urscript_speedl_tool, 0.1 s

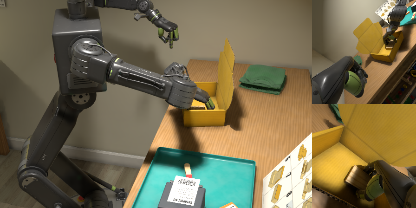R 164 873 1420, 1 100 0, 100 -1 1, 55, tips 14 11 124, 21 81 125, 4 82 125, -13 82 121, -27 78 109. L 58 710 1754, 22 97 -15, -80 26 54, 0, tips 21 -44 81, 18 -48 125, 6 -43 74, -10 -40 67, -22 -38 60. Base. Camera 1732, -1 50 86, 100 2 0

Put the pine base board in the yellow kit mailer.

speedl(in_tool([0.000, 0.000, 0.000, 0.00, 0.00, 0.00]), a=5) # right
rq_move(104) # right
set_thumb([-0.002, -0.044, 0.000]) # right
set_index([0.000, 0.030, -0.001]) # right
set_middle([-0.001, 0.026, 0.001]) # right
set_ring([-0.001, 0.025, 0.000]) # right
set_little([0.000, 0.027, 0.000]) # right
speedl(in_tool([0.000, 0.000, 0.000, 0.00, 0.00, 0.00]), a=5) # left
rq_move(255) # left
set_thumb([0.000, 0.000, 0.000]) # left
set_index([0.000, 0.000, 0.000]) # left
set_middle([0.000, 0.000, 0.000]) # left
set_ring([0.000, 0.000, 0.000]) # left
set_little([0.000, 0.000, 0.000]) # left
set_base([0.000, 0.000, 0.00])
